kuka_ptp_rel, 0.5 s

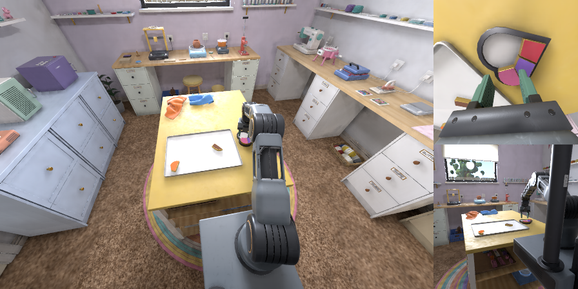R joints 13 57 63 0 60 9, 622 -134 62, 0 0 -100, -38 -92 0, 48. Torso joints 473. Base. Camera -2 153 701, 66 -11 -74, -17 -98 0

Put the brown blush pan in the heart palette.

PTP_REL {A1 -5.92, A2 -4.68, A3 8.64, A4 -0.08, A5 -3.93, A6 -12.96}
